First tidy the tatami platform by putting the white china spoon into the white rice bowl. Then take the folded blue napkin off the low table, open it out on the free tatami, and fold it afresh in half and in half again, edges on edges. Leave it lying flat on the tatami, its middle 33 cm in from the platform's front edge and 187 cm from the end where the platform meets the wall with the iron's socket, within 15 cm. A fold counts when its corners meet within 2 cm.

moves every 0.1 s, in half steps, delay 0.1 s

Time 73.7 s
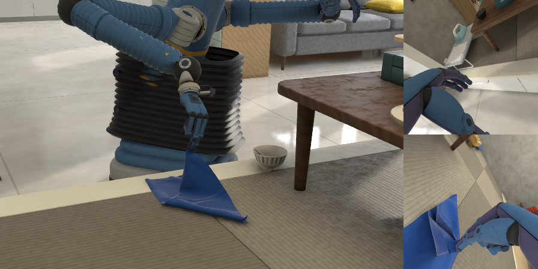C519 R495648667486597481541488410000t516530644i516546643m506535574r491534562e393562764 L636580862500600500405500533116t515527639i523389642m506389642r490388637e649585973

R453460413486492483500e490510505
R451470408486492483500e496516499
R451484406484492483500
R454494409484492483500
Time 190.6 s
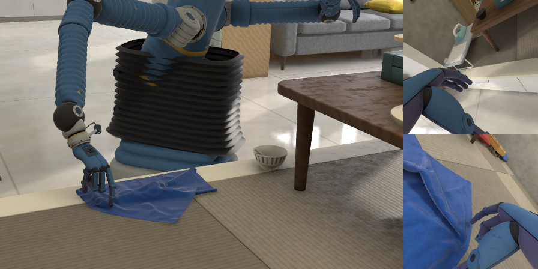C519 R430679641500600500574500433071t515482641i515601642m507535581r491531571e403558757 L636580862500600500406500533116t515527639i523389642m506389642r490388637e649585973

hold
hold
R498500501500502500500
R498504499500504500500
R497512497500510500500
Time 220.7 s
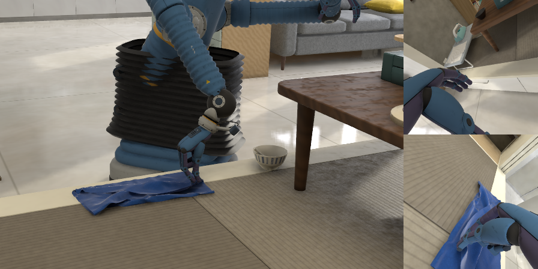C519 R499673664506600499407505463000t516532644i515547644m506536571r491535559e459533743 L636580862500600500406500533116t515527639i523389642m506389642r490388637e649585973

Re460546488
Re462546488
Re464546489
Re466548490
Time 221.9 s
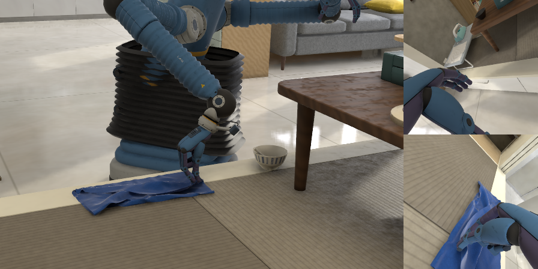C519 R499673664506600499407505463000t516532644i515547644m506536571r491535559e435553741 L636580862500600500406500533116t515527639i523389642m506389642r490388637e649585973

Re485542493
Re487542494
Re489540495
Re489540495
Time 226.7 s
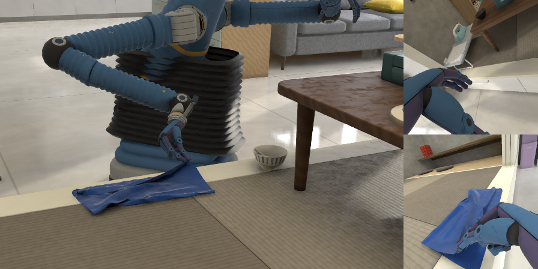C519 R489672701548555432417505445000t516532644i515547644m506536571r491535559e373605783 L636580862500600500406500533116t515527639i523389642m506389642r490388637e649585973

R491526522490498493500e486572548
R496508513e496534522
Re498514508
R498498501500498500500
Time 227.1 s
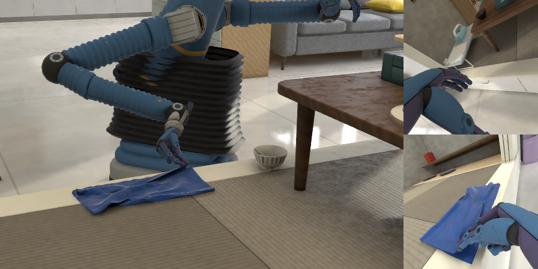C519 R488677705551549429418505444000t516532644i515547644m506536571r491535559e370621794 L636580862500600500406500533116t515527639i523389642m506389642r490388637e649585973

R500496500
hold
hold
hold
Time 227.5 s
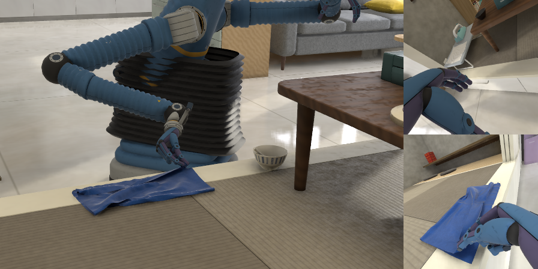C519 R488677705552549430418505443000t516532644i515547644m506536571r491535559e369621794 L636580862500600500406500533116t515527639i523389642m506389642r490388637e649585973

hold
R499498502498500499500
R499502504497500497500e502522509
R498510508495502496500e502544520
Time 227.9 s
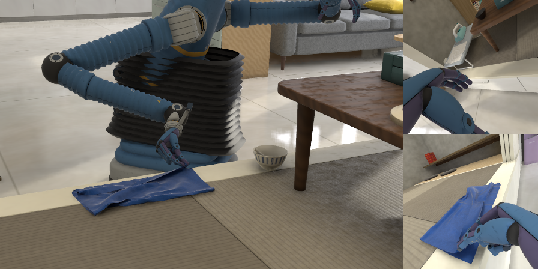C519 R488678705552548429418505443000t516532644i515547644m506536571r491535559e369621794 L636580862500600500406500533116t515527639i523389642m506389642r490388637e649585973

R498516512491502495500e501558530
R500518515492500493500e504564537
R500516515492500493500e502562540
R499512510493500496500e504546528
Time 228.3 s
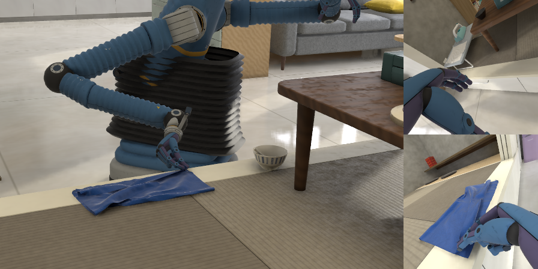C519 R488681707553542427418505443000t516532644i515547644m506536571r491535559e369632801 L636580862500600500406500533116t515527639i523389642m506389642r490388637e649585973

R500506506495500496500e506530516
Re505516506
hold
hold
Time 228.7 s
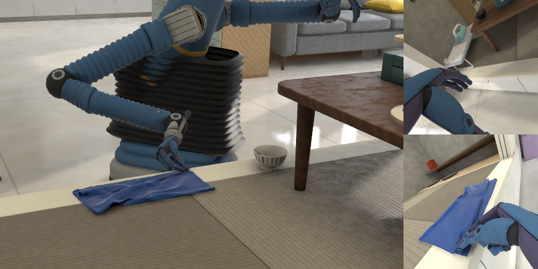C519 R488683708554539425418505443000t516532644i515547644m506536571r491535559e369639806 L636580862500600500406500533116t515527639i523389642m506389642r490388637e649585973

hold
R499496502
Rt499507500i501492496r500500501
Rt499501500i500500497m500499501r500498505
Rt499494500i500509498m500498506r500498507
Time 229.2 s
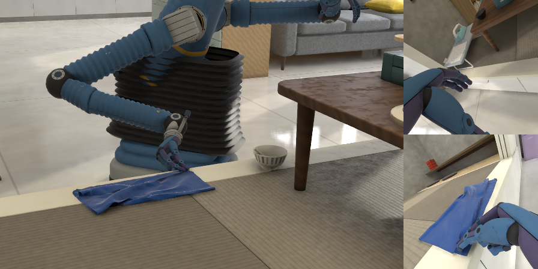C519 R488683708554539425418505443000t516532644i515547644m506536571r491535559e369639806 L636580862500600500406500533116t515527639i523389642m506389642r490388637e649585973

Rt499492500i500511499m500500505r500499507
Rt499492501i500510501m500500503r500499507
Rm500500503
Ri500501500r500499502
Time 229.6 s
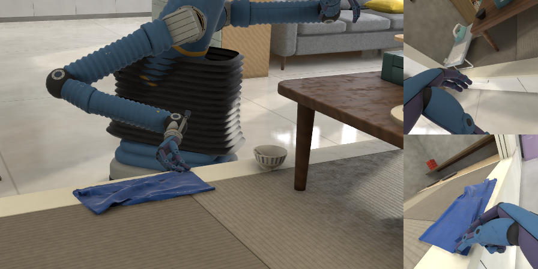C519 R488683708554539426418505443005t516527644i515558642m506535576r491532568e369639806 L636580862500600500406500533116t515527639i523389642m506389642r490388637e649585973

Rm500500503
hold
Rm501500503
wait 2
R496494505t498500499
R493490510
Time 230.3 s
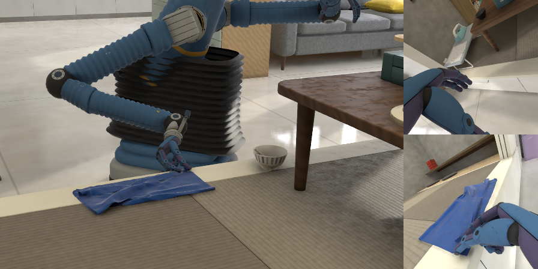C519 R488683708554539426418505443007t517524645i515559642m506534578r491531570e369639806 L636580862500600500406500533116t515527639i523389642m506389642r490388637e649585973

R487482517503496503500
R478474518507492506500
R470468508511488512500
R470466495514484515500
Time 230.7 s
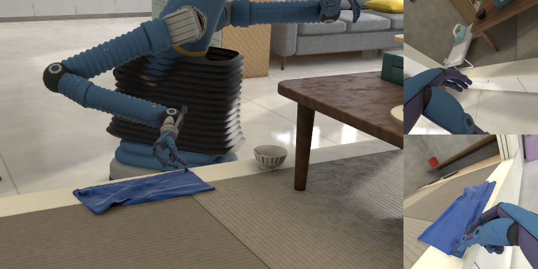C519 R485680711556543429420505440007t517525644i515559642m507534578r491531570e366634809 L636580862500600500406500533116t515527639i523389642m506389642r490388637e649585973

R471466487518482516500t498499500
R471466487518482516500
R471464487518480516500
R472466487516482515500t498499499m500501503
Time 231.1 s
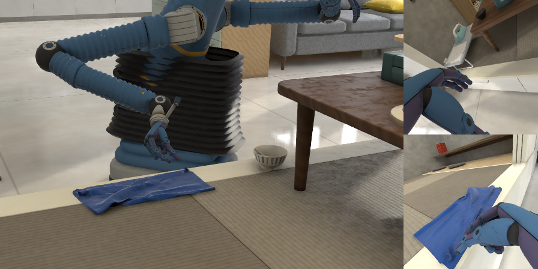C519 R479674709558558443428504431007t517524644i515559642m507534578r491531570e360614808 L636580862500600500406500533116t515527639i523389642m506389642r490388637e649585973

R480472490512486510500
R487480494508492507500
Rm499500503
hold
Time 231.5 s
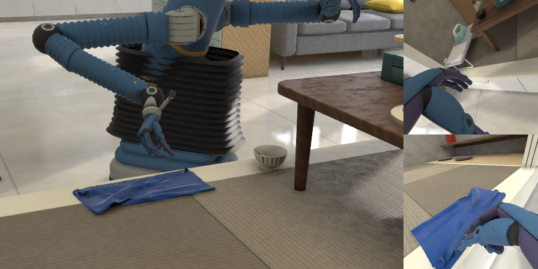C519 R475671708558567453434505425006t517526644i515559642m507535579r491531570e359597807 L636580862500600500406500533116t515527639i523389642m506389642r490388637e649585973

hold
R492494493503500503500
R482492482508500509500
R467492465516502515500
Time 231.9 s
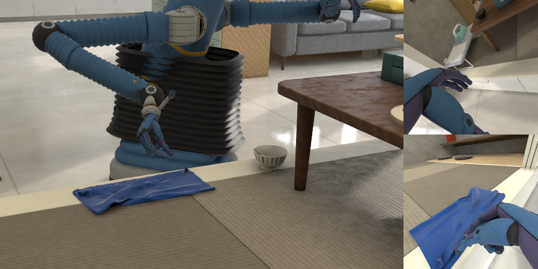C519 R474671707557569455434506425006t516526644i515559642m506534581r491531570e359595807 L636580862500600500406500533116t515527639i523389642m506389642r490388637e649585973

R454490453523506520500
R448488445529506523500
R448488445528506525500
R448490443528506525500
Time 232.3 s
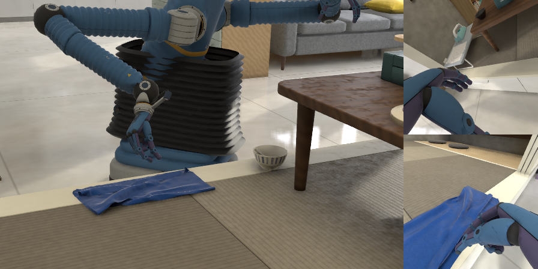C519 R464670697544583466430508429006t516526644i515559642m506534581r491531570e363578799 L636580862500600500406500533116t515527639i523389642m506389642r490388637e649585973

R448490443528506525500e547442441
R446490442528506525500e547454441
R448490443528506525500e550464440
R448490443528506525500e550474438
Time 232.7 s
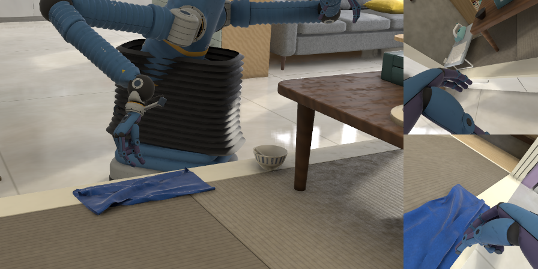C519 R452670685527595483426510434006t516526644i515560642m506534581r491531570e372564788 L636580862500600500406500533116t515527639i523389642m506389642r490388637e649585973

R448492443528506525500e553484436
R448492443528506525500e555492437
R446494442527506527500e558500434
R448494443527506527500e560508432
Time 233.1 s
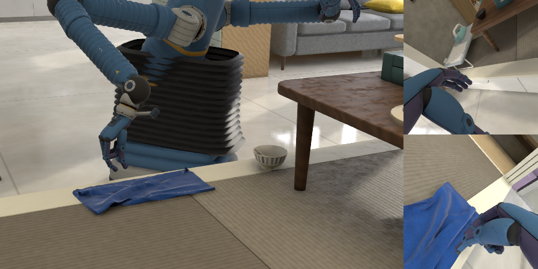C519 R440669674509599503421509439006t516526644i515560642m506534581r491531570e382560776 L636580862500600500406500533116t515527639i523389642m506389642r490388637e649585973

R449492441526506525500
R446494442526506525500
R450494445526504525500
R462496459520504518500
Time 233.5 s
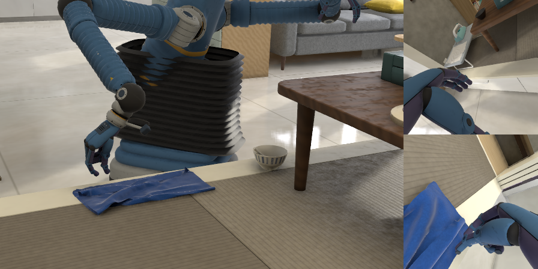C519 R428669662493597523417507444006t516526644i515560642m506534581r491531570e394561764 L636580862500600500406500533116t515527639i523389642m506389642r490388637e649585973

R476496474511502512500
R488494490504500507500
R494494498
hold
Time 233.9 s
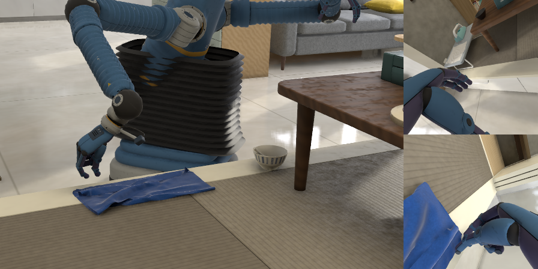C519 R424669658485594531416505446006t516526644i515560642m506534581r491531570e401564757 L636580862500600500406500533116t515527639i523389642m506389642r490388637e649585973

hold
hold
R501498498504502501500
R502502494509502505500
R502508488518504510500
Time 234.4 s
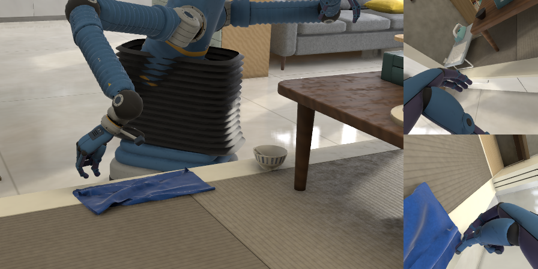C519 R423669658485593532416505446006t516526644i515560642m506534581r491531570e402564756 L636580862500600500406500533116t515527639i523389642m506389642r490388637e649585973

R501512484526506516500
R501516482530508517500
R501516482530506517500
R499514483530506517500
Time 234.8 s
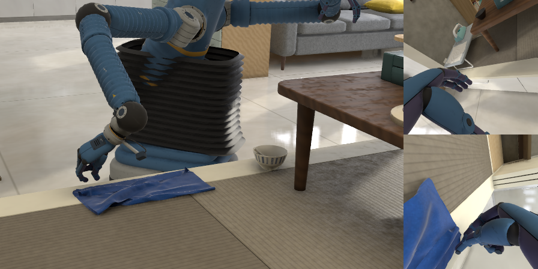C519 R424672655478585548413506451006t516526644i515560642m506534581r491531570e413571747 L636580862500600500406500533116t515527639i523389642m506389642r490388637e649585973

R501514484528506517500
R502512488521504513500
R500506494514502508500
hold
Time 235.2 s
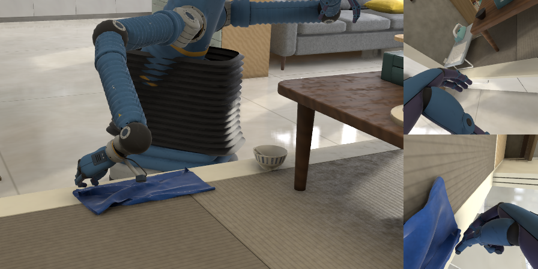C519 R423675652472571565411506456006t516526644i515560642m506534581r491531570e428583739 L637580862500600500406500533116t515527639i523389642m506389642r490388637e649585973

R500496500501500502500
hold
hold
R499496502
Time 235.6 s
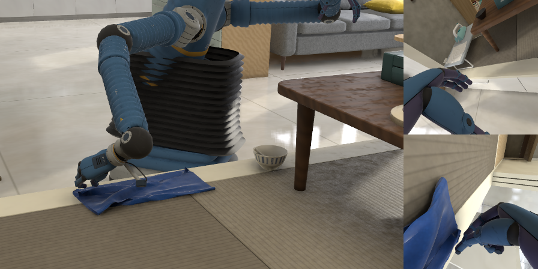C519 R423675652471568567410505456006t516526644i515560642m506534581r491531570e430585737 L636580862500600500405500533116t515527639i523389642m506389642r490388637e649585974

R501498504
R506500508
R514506510501500498500
R519514514502500494500
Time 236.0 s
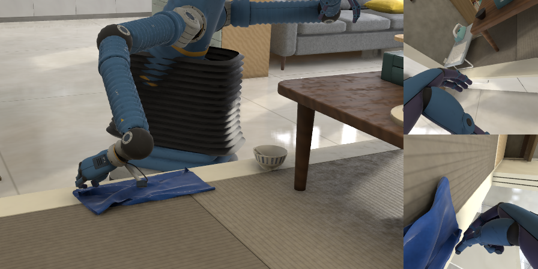C519 R424675653471568567410505456006t516526644i515560642m506534581r491531570e430585737 L636580862500600500406500533116t515527639i523389642m506389642r490388637e649585973

R519520514
R512522510
R505520504501500498500m500500501
R501512502
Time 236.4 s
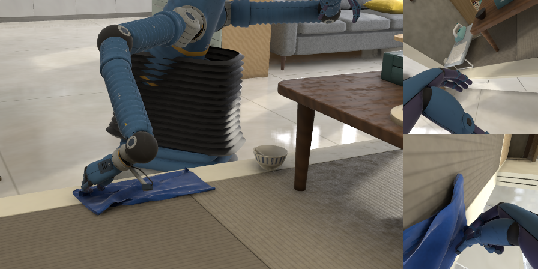C519 R427680655472568568410507456006t516526644i515560642m506534581r491531570e431586737 L636580862500600500406500533116t515527639i523389642m506389642r490388637e649585973

R501504502
R499498502t499498500m501500500
hold
hold
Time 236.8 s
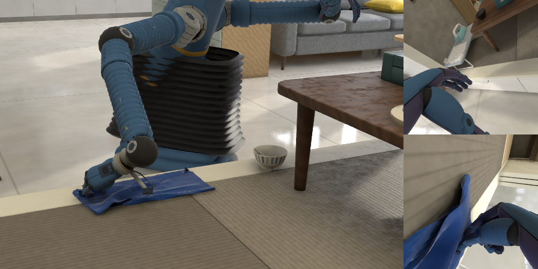C519 R428682655473568568410508456006t516526644i515559642m506534580r491531570e432586737 L636580862500600500406500533116t515527639i523389642m506389642r490388637e649585973

hold
Rt499504500i500497500
Rt499505500i500495500
Ri500495500
Rt499504500i500495500
Ri499495500
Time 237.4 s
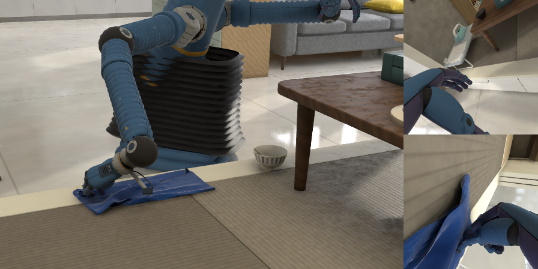C519 R428682655473568568410508456001t516528644i515555642m506534580r491531570e432586737 L636580862500600500406500533116t515527639i523389642m506389642r490388637e649585973

R499496502t498504499i499495500
Ri500494499
Rt498504499i500494499
Rt499505500i501494500
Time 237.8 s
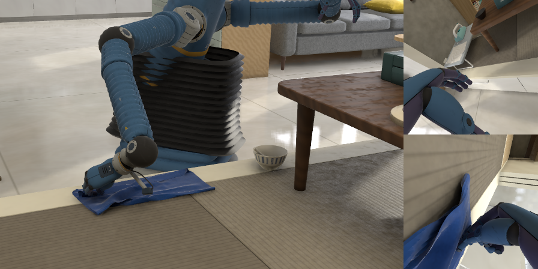C519 R428683655473568568410508456000t516531644i515549642m507535580r491531570e432587737 L636580862500600500406500533116t515527639i523389642m506389642r490388637e649585973

Rt499505499
Ri501495500
hold
Rt499505499i500496499
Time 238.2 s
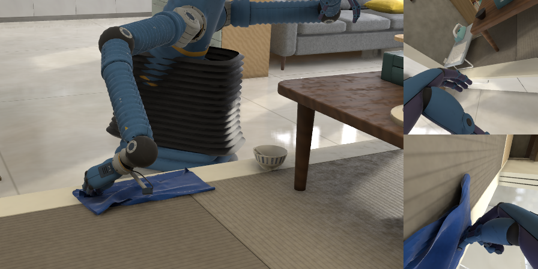C519 R428682655473568568410508456000t516534644i516545643m506535580r491531570e432587737 L636580862500600500406500533116t515527639i523389642m506389642r490388637e649585973

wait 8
Rt499501500i501495498
Rt499506500i502491496m500499498r500500498
Rt499508499i502489495m500500496r500500496
hold
Rm500500496r500501496
Rm500500496r500501496
